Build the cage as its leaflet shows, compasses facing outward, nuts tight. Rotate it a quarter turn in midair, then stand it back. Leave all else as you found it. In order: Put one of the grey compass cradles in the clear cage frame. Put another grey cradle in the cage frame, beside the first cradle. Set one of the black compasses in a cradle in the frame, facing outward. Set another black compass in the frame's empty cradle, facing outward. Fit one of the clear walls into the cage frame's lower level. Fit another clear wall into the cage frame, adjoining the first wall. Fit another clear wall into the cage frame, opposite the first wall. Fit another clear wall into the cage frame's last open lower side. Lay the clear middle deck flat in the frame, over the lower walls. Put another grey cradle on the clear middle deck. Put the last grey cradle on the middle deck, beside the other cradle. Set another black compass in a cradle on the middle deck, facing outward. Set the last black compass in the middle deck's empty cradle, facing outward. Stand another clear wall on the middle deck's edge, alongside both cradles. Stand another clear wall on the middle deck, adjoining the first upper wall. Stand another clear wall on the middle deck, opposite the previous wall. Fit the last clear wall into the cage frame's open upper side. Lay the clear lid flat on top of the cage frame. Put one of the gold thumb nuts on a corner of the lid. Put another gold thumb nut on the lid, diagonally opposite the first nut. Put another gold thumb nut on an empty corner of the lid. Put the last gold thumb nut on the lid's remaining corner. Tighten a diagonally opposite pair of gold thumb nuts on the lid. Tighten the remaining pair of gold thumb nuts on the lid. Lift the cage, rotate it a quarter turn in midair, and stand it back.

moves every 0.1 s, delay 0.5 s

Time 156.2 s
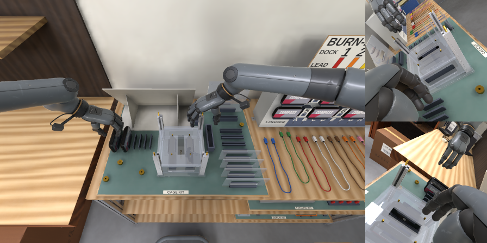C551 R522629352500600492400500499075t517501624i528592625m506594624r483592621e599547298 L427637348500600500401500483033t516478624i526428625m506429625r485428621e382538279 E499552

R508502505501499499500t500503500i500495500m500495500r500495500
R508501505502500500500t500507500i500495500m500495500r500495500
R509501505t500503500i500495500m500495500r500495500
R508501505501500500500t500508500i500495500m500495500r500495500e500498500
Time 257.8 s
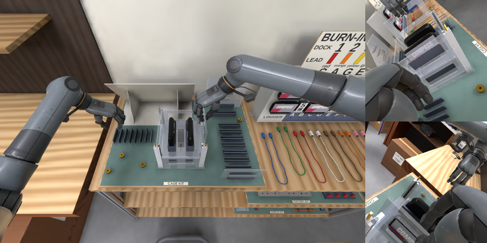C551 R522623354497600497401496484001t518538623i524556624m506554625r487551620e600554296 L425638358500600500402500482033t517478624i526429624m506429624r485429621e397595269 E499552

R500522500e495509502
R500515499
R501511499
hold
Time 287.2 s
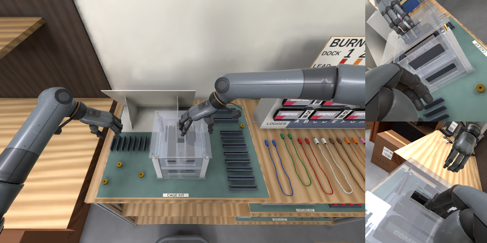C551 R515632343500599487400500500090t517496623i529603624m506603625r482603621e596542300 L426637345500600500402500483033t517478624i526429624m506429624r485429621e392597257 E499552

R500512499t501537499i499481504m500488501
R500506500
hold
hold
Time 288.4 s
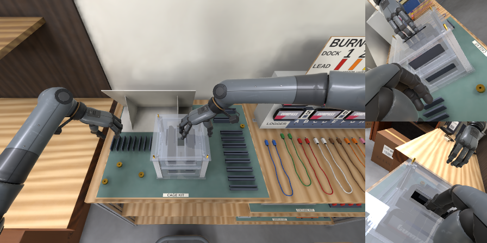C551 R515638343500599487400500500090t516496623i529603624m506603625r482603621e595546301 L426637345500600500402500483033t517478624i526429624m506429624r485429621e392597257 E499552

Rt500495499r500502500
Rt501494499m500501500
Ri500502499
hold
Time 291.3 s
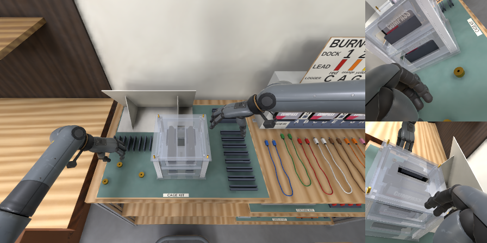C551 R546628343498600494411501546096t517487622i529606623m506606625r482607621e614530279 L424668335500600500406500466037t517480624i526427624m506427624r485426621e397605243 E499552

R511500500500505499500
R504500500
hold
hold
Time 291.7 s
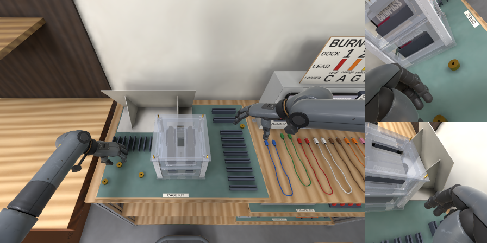C551 R566626342499600497430501571096t517487622i529606623m506606625r482607621e620527263 L423674335499600500406500466037t517480624i526427624m506427624r485426621e399606244 E499552

hold
R500500500
hold
R500500501
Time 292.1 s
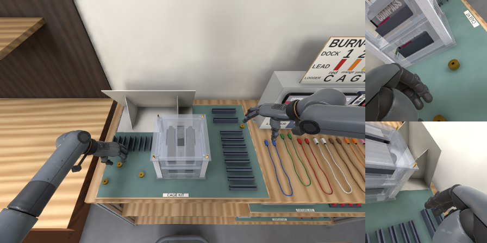C551 R573626342500600498437501578096t517487622i529606623m506606625r482607621e621527259 L423674335499600501406500466037t517480624i526427624m506427624r485426621e399606244 E499552

R500500501
hold
hold
hold
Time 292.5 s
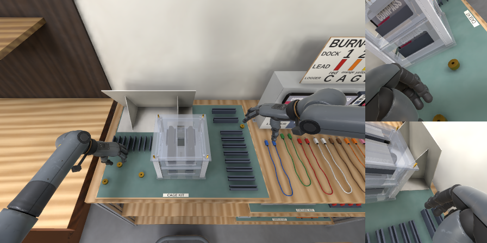C551 R573626342500600498437501578096t517487622i529606623m506606625r482607621e621527259 L423674335499600501406500466037t517480624i526427624m506427624r485426621e399606244 E499552

hold
hold
hold
hold
hold
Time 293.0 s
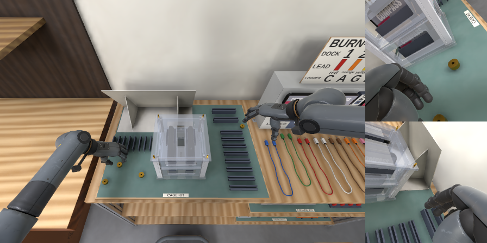C551 R573626342500600498437501577096t517487622i529606623m506606625r482607621e621527259 L423674335499600501406500466037t517480624i526427624m506427624r485427621e399606244 E499552

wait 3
L500509499
L500518499
L500521499
L500518500
L500511500500500500500
hold
hold
Lt500497500i500501500m500502500r500502500
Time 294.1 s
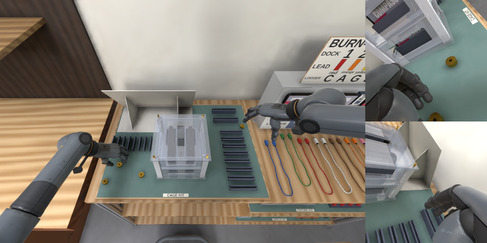C551 R573626342500600498437501578096t517487622i529606623m506606625r482607621e621527259 L423678335499600500406500466037t517480624i526427624m506427624r485426621e400607245 E499552

L500500500t500495500i500504500m500505500r500504500
Lt500495500r500504500
Lt500496500i500504500m500505500r500504500
Lt500496500i500504500m500505500r500504500
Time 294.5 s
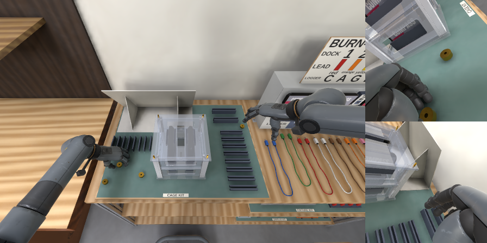C551 R573626342500600498437501578096t517487622i529606623m506606625r482607621e621527259 L423683334499600500406500466037t517480624i526427624m506427624r485426621e401608246 E499552

Lt500496500m500505500r500504500
Lt500496500i500504500m500505500r500504500
Lt500501500m500505500r500504500
Lt500501500i500504501m500499500r500504500
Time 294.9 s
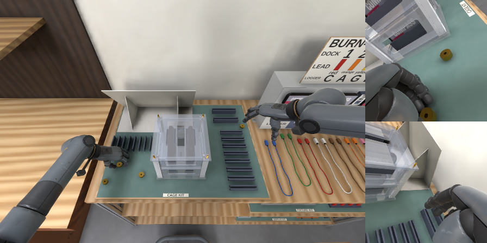C551 R573626342500600498437501578096t517487622i529606623m506606625r482607621e621527259 L423683335499600500406500466029t517476624i526430624m506431624r485430621e401608246 E499552

Li500504501r500504500
Li500505500r500504500
Lt500498500i500502500m500501500r500505500
Lt501493499i500503499m500503500
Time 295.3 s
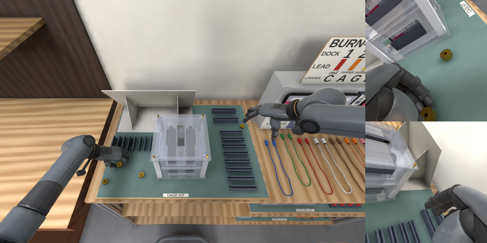C551 R573626342500600498437501578096t517487622i529606623m506606625r482607621e621527259 L423683335499600500406500466021t517472624i525434624m506436625r486435621e401608246 E499552

Lt501490498i500505498m500503499
hold
Lt501491498i500506498m500502499
Lm500503499
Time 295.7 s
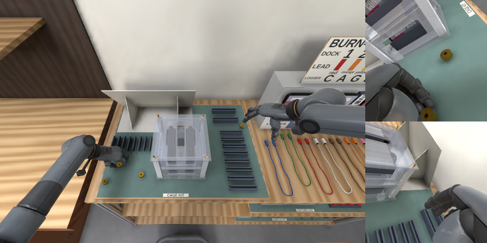C551 R573626342500600498437501578096t517487622i529606623m506606625r482607621e621527259 L423683335499600500406500466021t517474624i525438625m506435625r486440621e401608246 E499552

hold
hold
hold
hold
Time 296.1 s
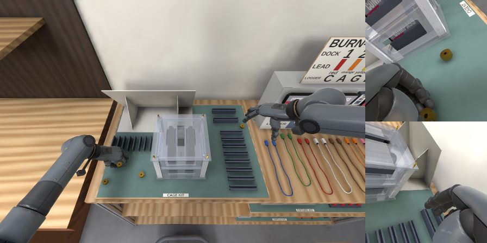C551 R573626342500600498437501578096t517487622i529606623m506606625r482607621e621527259 L423683335499600500406500466017t516472624i525439625m506437625r487443621e401608246 E499552

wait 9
L500490500
L500478500
L503467502
L507461505500501500500
L515460511499503499500
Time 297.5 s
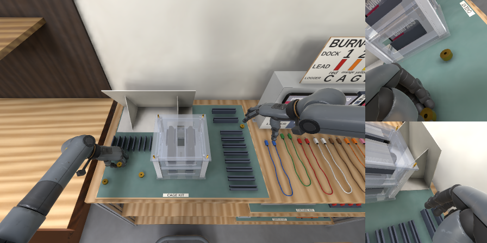C551 R573626342500600498437501578096t517487622i529606623m506606625r482607621e621527259 L423683335499600500406500466017t516472624i525439625m506437624r487443621e401608246 E499552

L522462517499504499500t502489497
L528465521500504500500i500506498
L531467522500504500500t502488497i499508498m500504499r500501500
L532469523500505500500
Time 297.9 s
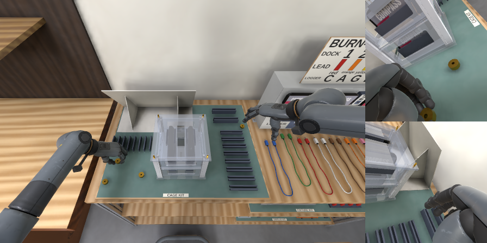C551 R573626342500600498437501578096t517487622i529606623m506606625r482607621e621527259 L425673335499600501406500467017t516472624i525439625m506437625r487443621e399606244 E499552

L531469523500505500500m500505498
L531469523500505500500
L532470523500505499500
L532470523500504499500
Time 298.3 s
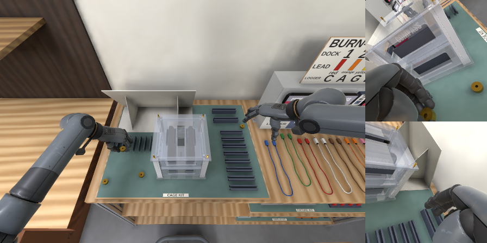C551 R573626342500600498437501577096t517487622i529606623m506606625r482607621e621527259 L435656343500600500404500472016t517471623i525439625m506437625r487444621e398604250 E499552

L531469522500504500500
L532469523501505500500
L532471523501505500500
L530476522500504500500t502487496i499508497
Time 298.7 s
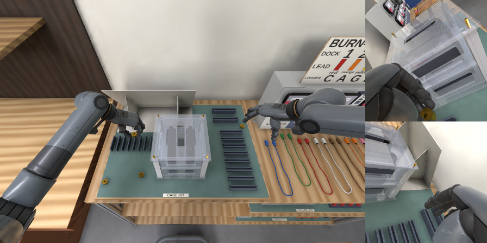C551 R573626342500600498437501578096t517487622i529606623m506606625r482607621e621527259 L449643353500600500402500479016t517471623i525439625m506437625r487444621e402602264 E499552

L528484520500504500500
L517500512
L505512503t502487497
L500510499501500499500
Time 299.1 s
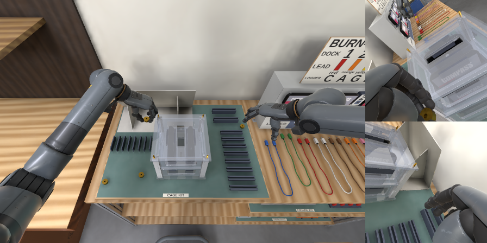C551 R573626342500600498437501578096t517487622i529606623m506606625r482607621e621527259 L463630363500600500401500486016t517471623i525439625m506437625r487444621e408598279 E499552

L499503499
hold
hold
hold
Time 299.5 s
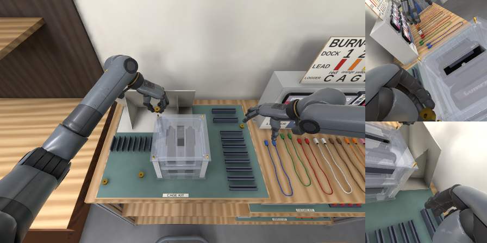C551 R573626342500600498437501578096t517487622i529606623m506606625r482607621e621527259 L472626369500600500400500491016t517471623i525439625m506437625r487444621e416593289 E499552

hold
hold
hold
hold
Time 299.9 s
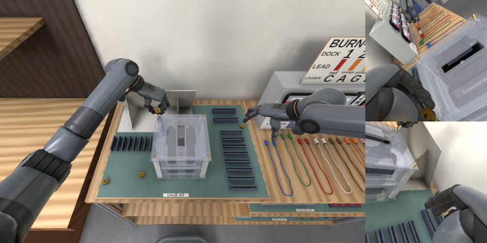C551 R573626342500600498437501578096t517487622i529606623m506606625r482607621e622527259 L472628369501600500400501491016t516471624i525439625m506437625r487444621e417594289 E499552

hold
L500500500
hold
L500503499
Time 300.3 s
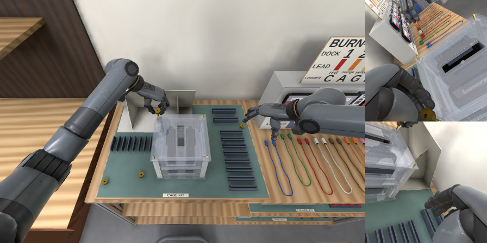C551 R573626342500600498437501578096t517487622i529606623m506606625r482607621e621527259 L472628369501600500400501491016t516471624i525439625m506437625r487444621e417594289 E499552

L501507499500501501500
L501509499
L501507500500500500500
L500504500
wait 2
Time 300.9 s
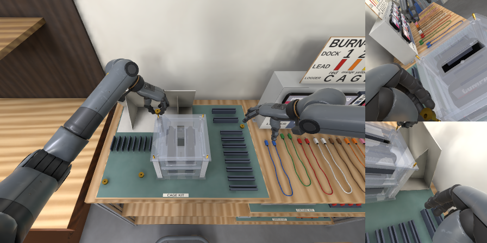C551 R573626342500600498437501578096t517487622i529606623m506606625r482607621e621527259 L472629369501600500400501491016t516471624i525439625m506437625r487444621e417594289 E499552

L500500500
hold
hold
hold
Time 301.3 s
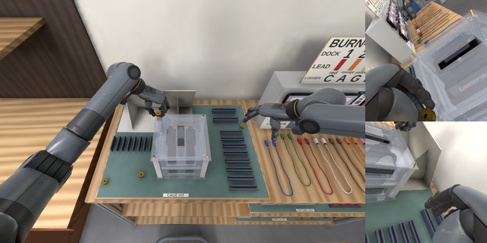C551 R573626342500600498437501578096t517487622i529606623m506606625r482607621e621527259 L473632369500600500400500491016t516471624i525440625m506437624r487444621e417595289 E499552

L500502500
L500504500500502500500
L500503500500510500500
L500502500500521500500
L500502500499532500500
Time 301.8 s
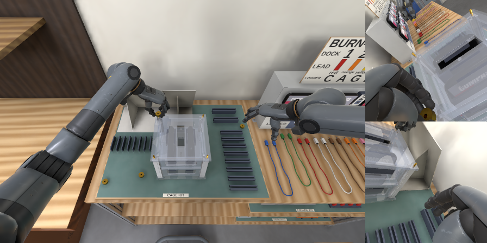C551 R573626342500600498437501578096t517487622i529606623m506606625r482607621e621527259 L472632369500600500400500491016t516471624i525439625m506437624r487444621e417595289 E499552

L500502501499538500500
L500501500500535500500
L500501500500527500500t501490497i500506498m500503499
L500501500500515500500t500496500i500502500m500501500
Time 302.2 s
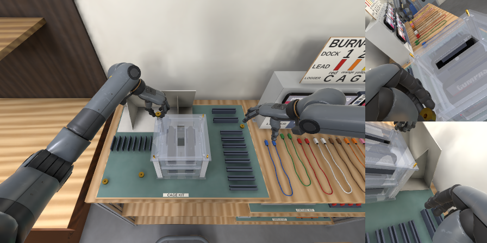C551 R573626342500600499437501578096t517487622i529606623m506606625r482607621e621527259 L472633369500600501400500497016t517471624i525440625m506437624r487444621e418594290 E499552

R500500500 Lt500501500i500499500m500499500r500499500
L501501500500501501500t500501500i500499500m500498500r500498500
Lt500501500i500498500m500498500r500497500
Lt500502500i500498500m500497500r500497500
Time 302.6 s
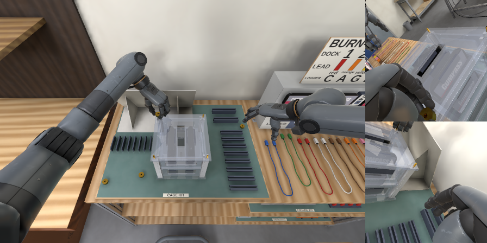C551 R573626342500600498437501578096t517487622i529606623m506606625r482607621e621527259 L472633369501600501411500546016t517471624i525440625m506438624r487444621e426584300 E499552

Lt500505500i501493500m500494500r499493500
Lt499506499i501492500r499491500
Lt500503500r499490500
Lm500498501r499493500
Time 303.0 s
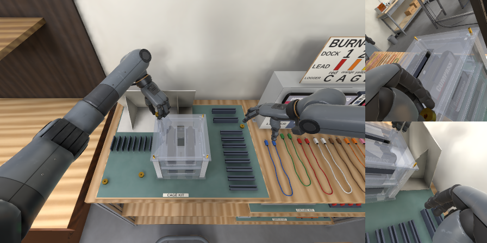C551 R573626342500600498437501578096t517487622i529606623m506606625r482607621e621527259 L472633369500600501418500557019t517473624i525438625m506436624r487444621e429582303 E499552

Lt500499500m500499500
hold
hold
hold
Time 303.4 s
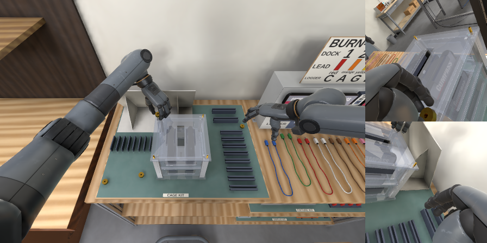C551 R573626342500600498437501578096t517487622i529606623m506606625r482607621e621527259 L472633369500600501418500557030t517478624i525432625m506431624r486436621e429581302 E499552

hold
hold
hold
hold
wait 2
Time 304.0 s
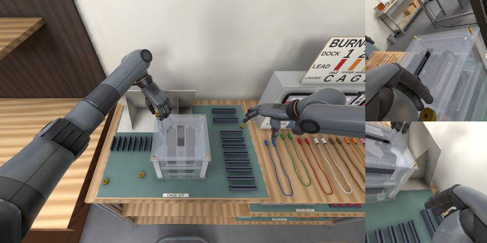C551 R573626342500600498437501578096t517487622i529606623m506606625r482607621e621527259 L472633369500600501418500557032t517478624i526429625m506429624r485429621e429581303 E499552

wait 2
L499490498
L497481494500498500500m500499500r500499500
L493483484500492500500
L488490473499487500500
L488496473499488499500
L491500481500491499500t500501500i500499500
L494501487500493500500
L496502488499494500500m500499500r500499500
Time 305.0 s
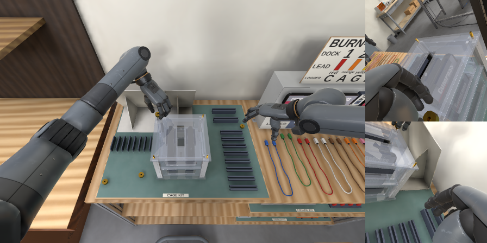C551 R573626342500600498437501578096t517487622i529606623m506606625r482607621e621527259 L472629368500600501417500556032t517478624i526429625m506429624r485429621e426582301 E499552

L493502483499492500500
L489503474500488500500t500501500i500499500r500499500
L484503465500484500500
L482503460500482500500r500499500
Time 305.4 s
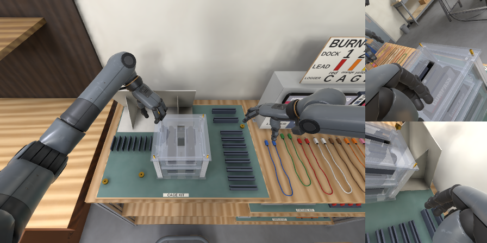C551 R573626342500600498437501577096t517487622i529606623m506606625r482607621e622527259 L468626359500600501409500542033t517478624i526429625m506428624r485428621e415590292 E499552

L485502466500484499500e482513456
L489502475499488499500e490509466
L493502484499492500500
L495502489499494501500t500501500i500499500m500499500
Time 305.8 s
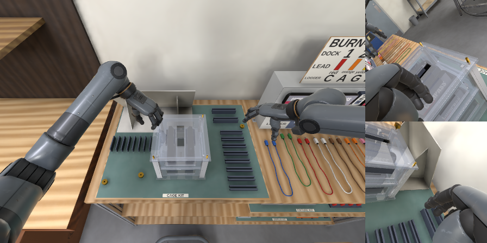C551 R573626342500600498437501578096t517487622i529606623m506606625r482607621e621527258 L464627350500600501404499529034t517479624i526428625m506427624r485427621e407595281 E499552

L494504487500493500500
L491509482500492500500t500501500r500499500
L490521477500490500500
L490532477500489500500
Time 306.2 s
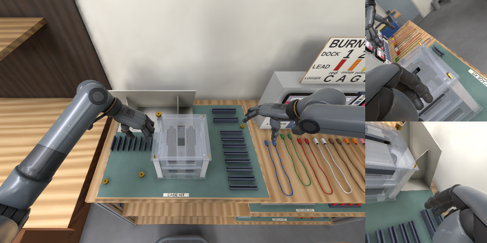C551 R573626342500600499437501577096t517487622i529606623m506606625r482607621e622528260 L458628336500600501400500506035t517479624i526427625m506427624r485427621e400601263 E499552

L493541484500493500500
L497546493500497500500
L499549498
L500549500e511510494
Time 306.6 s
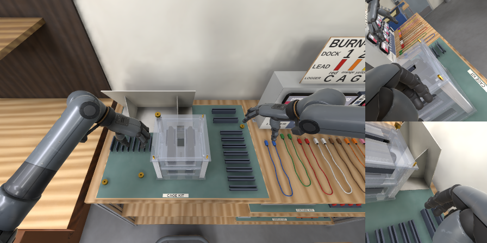C551 R573626342500600498437501578096t517487622i529606623m506606625r482607621e621527259 L454631329500600500400500495037t517480624i526426625m506426624r485426621e396602252 E499552

L500547500
L500543499
L499534499
L500524499
